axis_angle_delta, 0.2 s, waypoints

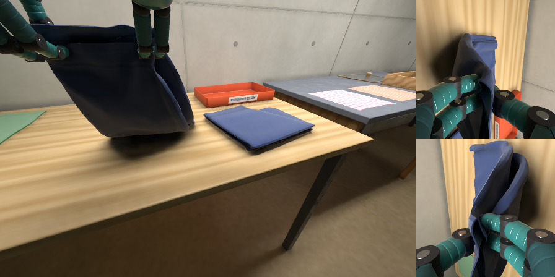R 513 -41 259, 71 7 -70, -70 -7 -71, 0, tips 0 -10 146, 12 4 146, -12 5 147. L 516 93 265, 71 -8 -70, 70 -8 71, 0, tips 0 5 146, 12 -13 146, -12 -10 148. Base. Head -20 32. Camera 192 -31 265, 80 -29 -53, -34 -94 0

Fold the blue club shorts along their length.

right position: 1.3 0.0 4.2; rotation: 0.39 -0.92 0.00 0.1; thumb: 0.0 3.4 -2.1; index: 0.0 -2.4 -1.4; middle: 0.0 -2.7 -1.5
left position: 1.3 0.0 4.1; rotation: -0.29 -0.96 -0.08 0.4; thumb: 0.0 -1.6 -0.8; index: 0.0 0.9 -0.4; middle: 0.0 1.6 -0.7
base: 0.0 0.0 0.0
